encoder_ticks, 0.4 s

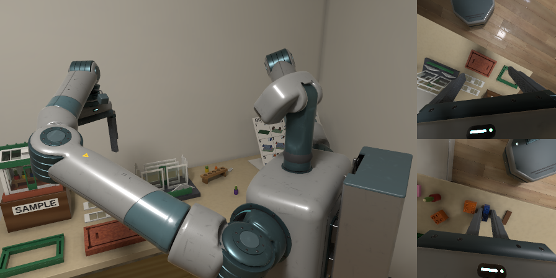R joints 140 34 119 132 -91 -21 -124, 215 -587 820, 0 0 -100, 47 88 0, 26. L joints 112 16 -83 67 105 -110 55, 668 82 1164, 0 0 -100, 0 100 0, 128. Torso joints 628. Base. Camera -153 663 1561, 53 -78 -35, -83 -55 -2
3644,2431,3404,3553,1008,1811,632,26,3320,2227,1106,2814,3243,800,2679,128,628,0,0,2048

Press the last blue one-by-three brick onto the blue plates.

3643,2429,3403,3551,1000,1810,640,0,3321,2226,1106,2813,3244,800,2679,128,627,0,0,2048
